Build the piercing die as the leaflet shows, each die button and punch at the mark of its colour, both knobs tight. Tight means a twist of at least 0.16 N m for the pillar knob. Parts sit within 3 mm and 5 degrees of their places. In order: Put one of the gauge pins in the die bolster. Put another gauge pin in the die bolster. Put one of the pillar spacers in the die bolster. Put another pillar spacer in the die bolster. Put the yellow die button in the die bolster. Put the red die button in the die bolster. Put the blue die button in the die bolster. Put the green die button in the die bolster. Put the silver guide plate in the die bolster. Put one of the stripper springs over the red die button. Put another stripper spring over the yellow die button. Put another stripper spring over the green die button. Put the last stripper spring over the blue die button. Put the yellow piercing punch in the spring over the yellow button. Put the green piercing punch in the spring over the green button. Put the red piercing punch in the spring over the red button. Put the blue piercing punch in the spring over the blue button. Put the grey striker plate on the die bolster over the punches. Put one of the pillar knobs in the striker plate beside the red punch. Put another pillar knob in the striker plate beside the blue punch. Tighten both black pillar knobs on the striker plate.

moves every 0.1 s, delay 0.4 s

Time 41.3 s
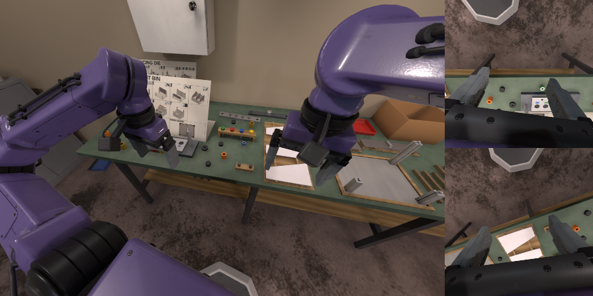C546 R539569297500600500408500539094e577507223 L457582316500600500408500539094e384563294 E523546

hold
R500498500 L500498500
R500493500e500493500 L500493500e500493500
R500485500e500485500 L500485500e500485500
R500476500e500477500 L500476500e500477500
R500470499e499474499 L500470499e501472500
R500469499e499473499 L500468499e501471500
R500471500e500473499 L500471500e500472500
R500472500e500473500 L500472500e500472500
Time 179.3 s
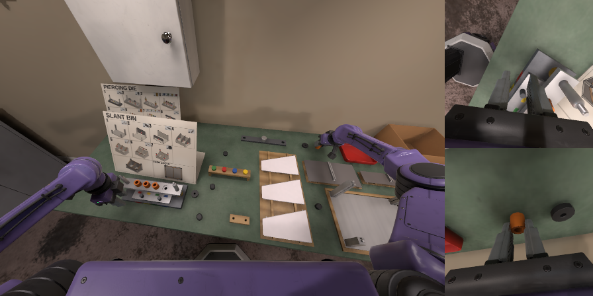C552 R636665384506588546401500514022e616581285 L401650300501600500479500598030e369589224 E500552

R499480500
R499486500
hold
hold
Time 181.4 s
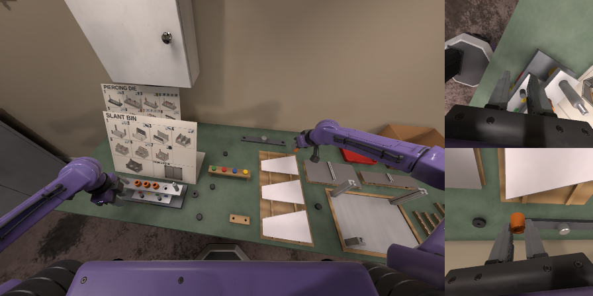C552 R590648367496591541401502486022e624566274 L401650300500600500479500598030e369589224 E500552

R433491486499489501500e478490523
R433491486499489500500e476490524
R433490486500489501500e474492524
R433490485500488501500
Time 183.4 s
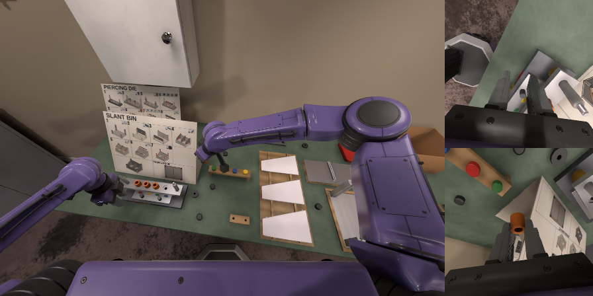C552 R477633339469591527432498427022e571553305 L401650300500600500479500598030e369589224 E500552

R448523467502490502500e456519496
R455526470502491502500e460522495
R467524476502493502500
R479518484
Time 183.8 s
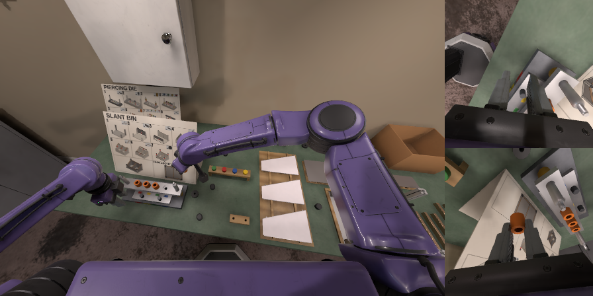C552 R457636328464590524442499419022e555557306 L401650300500600500479500598030e369589224 E500552

R491510492501498501500
R497505497
hold
hold
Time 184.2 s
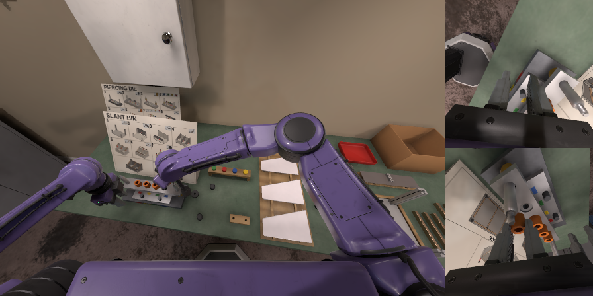C552 R441644318460589522451500413022e541564305 L401650300501600500479500598030e369589224 E500552

hold
R501501500
R501503500
R502506500500500501500
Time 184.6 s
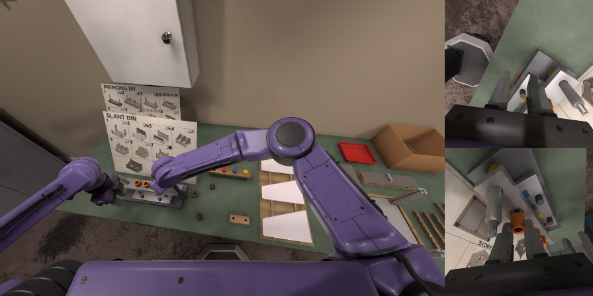C552 R438647316459588522453500412022e538565304 L401650300501600500479500598030e369589224 E500552

R501507500
R501507500
R501506500
hold
L500500500
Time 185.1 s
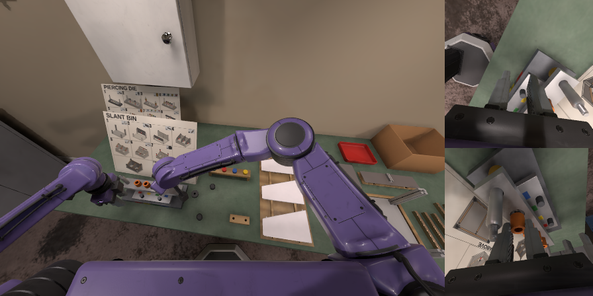C552 R438648316458588522453500412022e538566304 L401650300501600500479500598030e369589224 E500552

hold
hold
R500501500500500500514
R500501500500500500508
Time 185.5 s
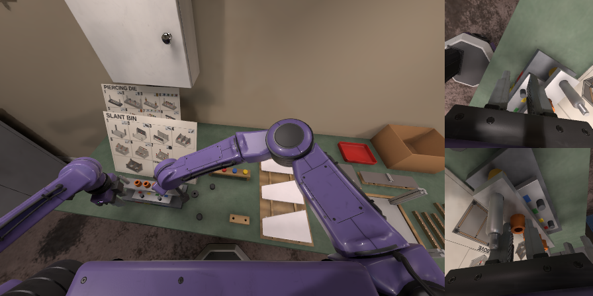C552 R438650316458588522453500412022e538567304 L401650300501600500479500598030e369589224 E500552

hold
hold
R500498500
R500494500
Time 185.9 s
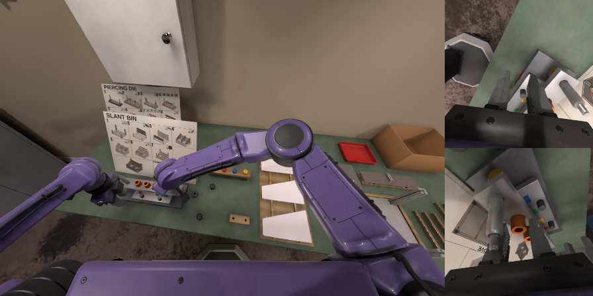C552 R438650316458588522453499412036e538567304 L401650300501600500479500598030e369589224 E500552

R500489500 L501499500
R503478500e507489501 L507498502
R507468500e512482501 L516494504500500500505
R518460501e524477503 L532489509
R530458501e534473503 L546484513
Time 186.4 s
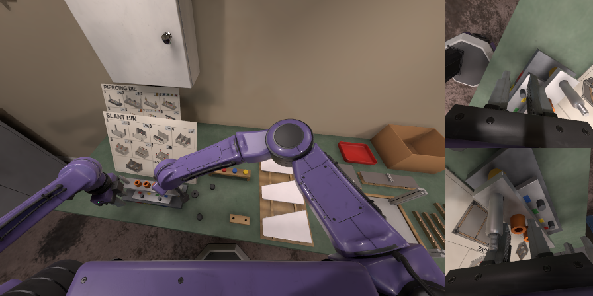C552 R438649316458588522453499412030e538567304 L401650300501600500479500598030e369589224 E500552

R544465503500500500500e546474503 L556481516
R555476504e553478502 L561479517
R562491504e558485500 L563478518
R565502503e561495499 L564477518500500499505
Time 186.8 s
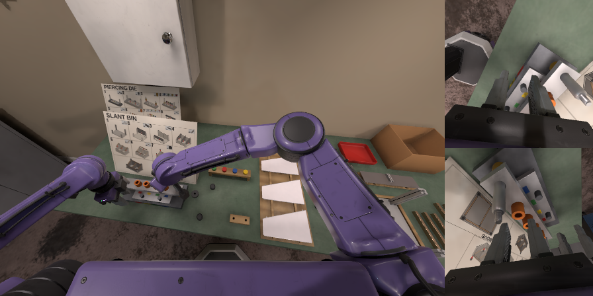C552 R441640316458588522453500412030e542561305 L406649302500600500479500598035e368587228 E500552

R567510503e562500496 L564478518e529453566
R568513503e563504492 L564479518e535460562
R568514504e563505487 L565485517
R569515504e563508482 L565490518
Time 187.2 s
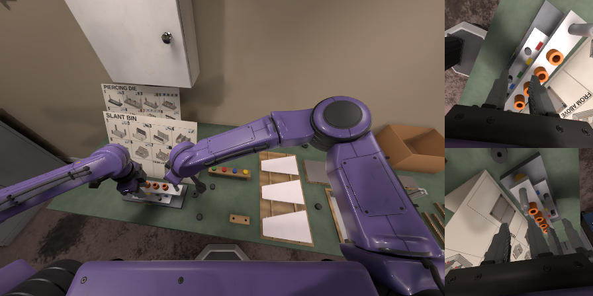C552 R457630317458588523453500412030e559553305 L425642307500600500479500598035e368571250 E500552

R568515504e563510477 L566499518
R568515504e563510471 L567505519501500499505
R567514504e560513466 L567510519
R567514504e557514461 L567512518501500499497
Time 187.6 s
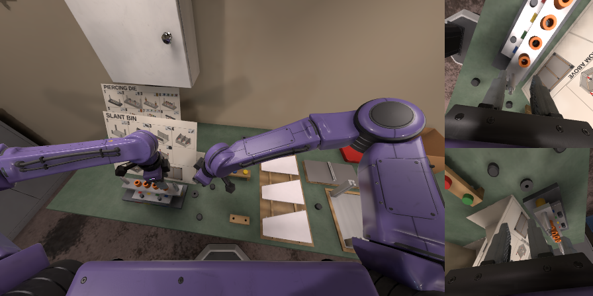C552 R480634318457588522453500412030e581554303 L447635313500600500479500598040e379556272 E500552

R567515504e555516456 L566514518
R568515503e551517451 L565515518
R568515503e546519447 L565515518
R567515503e540521445 L565515518
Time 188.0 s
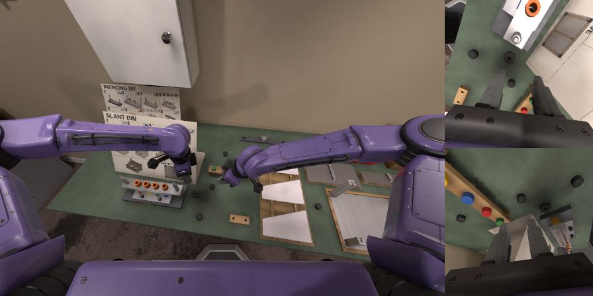C552 R503638320457588522453500412030e602557294 L469636320499600500479500598045e397550290 E500552

R566515504 L566515519
R562514503 L566515519
R550511502 L565514518e562523507
R536508501 L560513516e558526503
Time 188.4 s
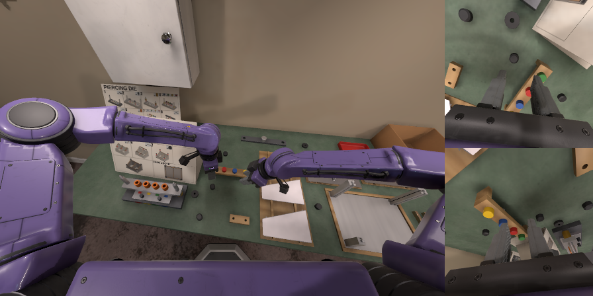C552 R525643321457588522453500412030e620563278 L491641326499600500479500598042e419552302 E500552

R520505500 L547510513
L533507510
R502501500 L518504507
hold
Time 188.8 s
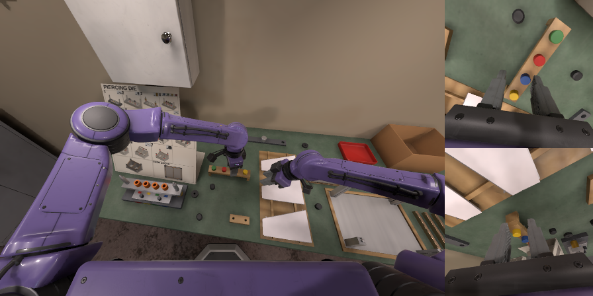C552 R546647322457588522453500412030e630570260 L513646332499600500479500598042e440559307 E500552

hold
hold
L500500500500500500500
hold
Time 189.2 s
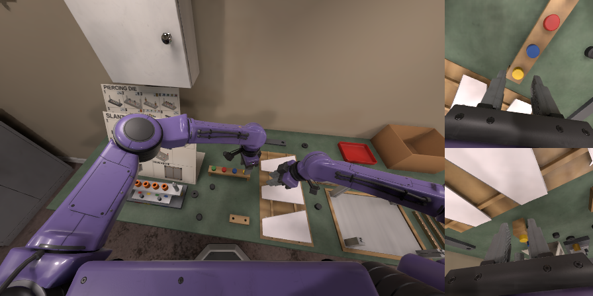C552 R551649322458588522453500412030e632572256 L527649336500600500479500598042e454565307 E500552

hold
L499504499
L499510499
L499518498
L500523499
L500521499
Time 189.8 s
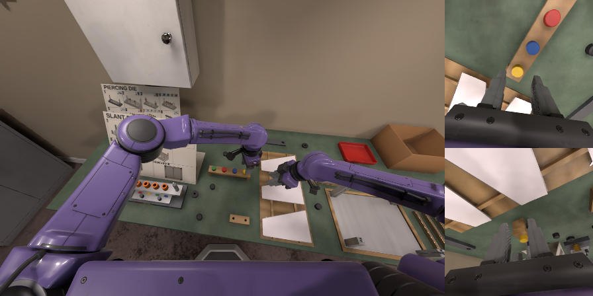C552 R551649322458588522453500412030e632572256 L527649336500600500479500598042e454566306 E500552

L500515500
L500507499
hold
hold
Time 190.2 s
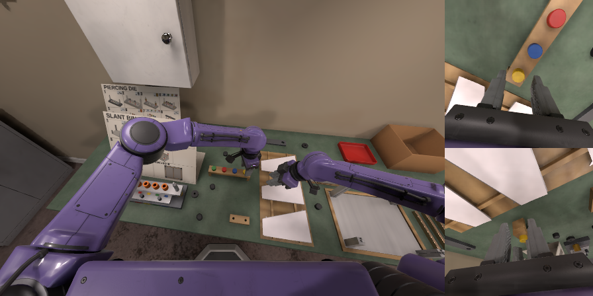C552 R551649322458588522453500412030e632572256 L527654336500600500479500598042e455568307 E500552

L500500500
L500500501500500500460
L500500500500500500460
L500500500500500500460
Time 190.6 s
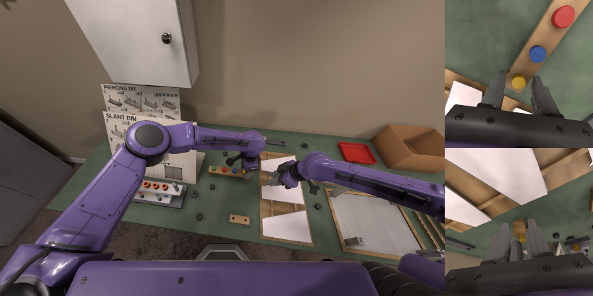C552 R551649322458588522453500412030e632572256 L527658335500600500479500598042e456570306 E500552

hold
L500499500
L499494500e497500501
L499487500
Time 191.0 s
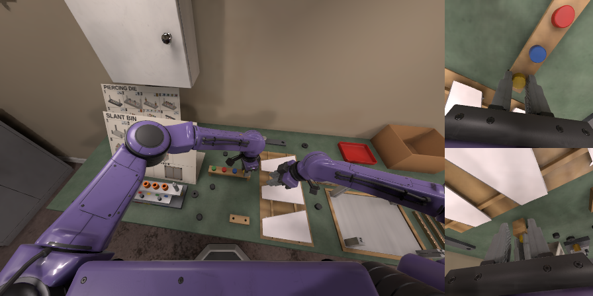C552 R551649322458588522453500412030e632572256 L527658336500600500479500598021e456570306 E500552

L499477500
L500471500
L500472499
L500477499
L500486499
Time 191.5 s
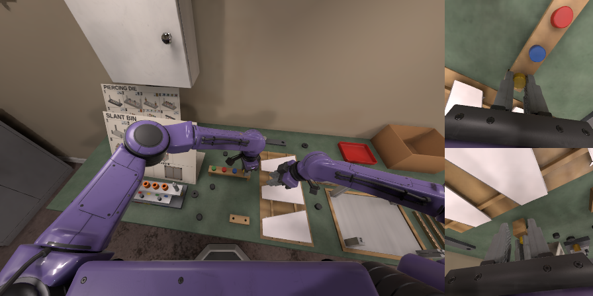C552 R551649322458588522453500412030e632572256 L527657335500600500479500598020e455570307 E500552

R500500500
hold
hold
L496495499
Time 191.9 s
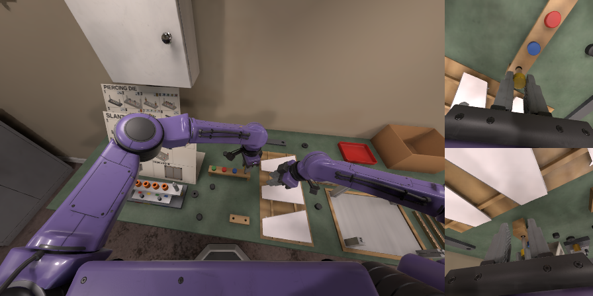C552 R551649322458588522453500412030e632572256 L527648335500600500479500598020e454564306 E500552

L489491498e488495502
L474485496e472486502
L459483493e458481501
L446484490e447479499
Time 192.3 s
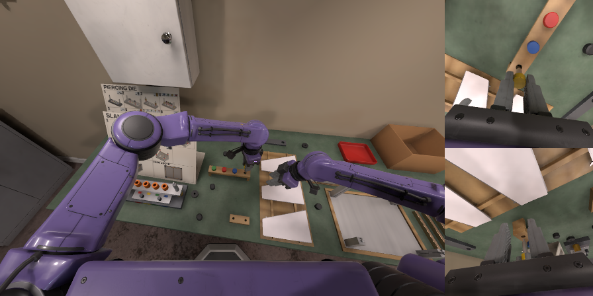C552 R551649322458588522453500412030e632572256 L527646335500600500479500598020e454563306 E500552

L438488488e440482495
L433492488e438485491
L431494488e437487486
L431495488e438490482
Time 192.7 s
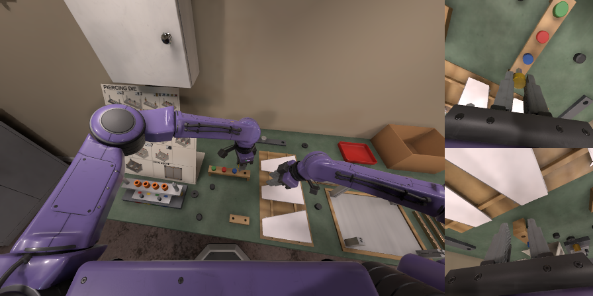C552 R551649322458588522453500412030e632572256 L518641334501600501479499598020e446559307 E500552

L431495488e439494478
L431496488e439497473
L431495487e440500468
L431495488e442502463
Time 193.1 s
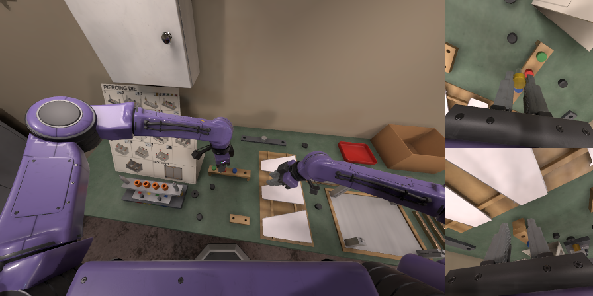C552 R551649322458588522453500412030e632572256 L496638330501600501479499598020e425553304 E500552

L431495488e445506459
L431495488e447510454
L431495488e450514450
L431496487e455517447
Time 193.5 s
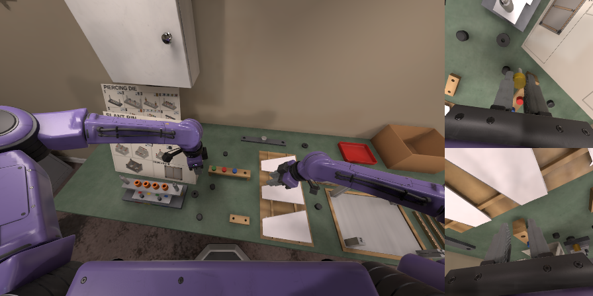C552 R551649322458588522453500412030e632572256 L472637326501600501479500598020e403552295 E500552

L431498487e459523444
L433499488e465528444
L437500490
L449500492
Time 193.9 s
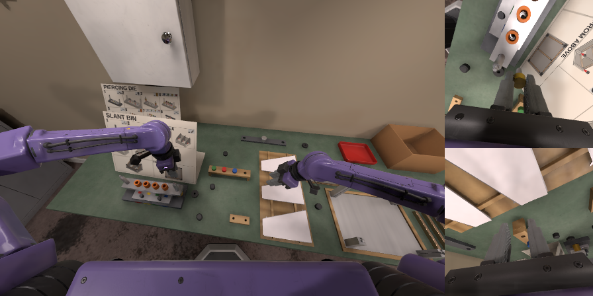C552 R551649322458588522453500412030e632572256 L449635322501600501479500598020e384555280 E500552

L464501494
L480501496
hold
hold
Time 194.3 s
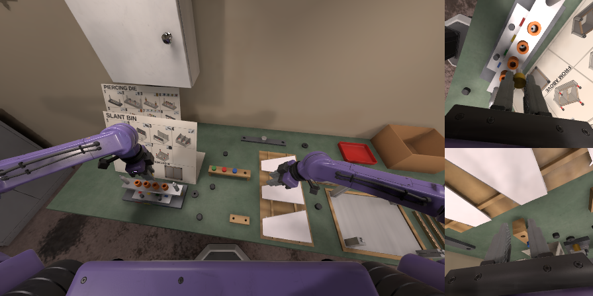C552 R552649322458588522453500412030e632572256 L427634318501600501479500598020e371563260 E500552

hold
L499502500
L499505499
L499509499
